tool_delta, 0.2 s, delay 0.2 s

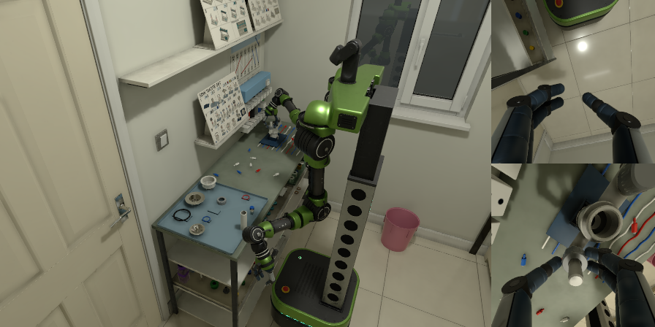R 177 1054 2041, 1 100 0, 97 -2 23, 34, tips 0 -25 145, 12 25 146, -12 26 146. L 81 1216 896, 0 100 0, 68 0 -73, 26, tips 0 22 146, 12 -21 146, -12 -21 146. Base. Camera 1980, 0 56 83, 100 0 0

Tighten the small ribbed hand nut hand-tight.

R500499499502500479502t500498500i500500500m500500500 L500500500500500500499i500500500m500500500 B500500500
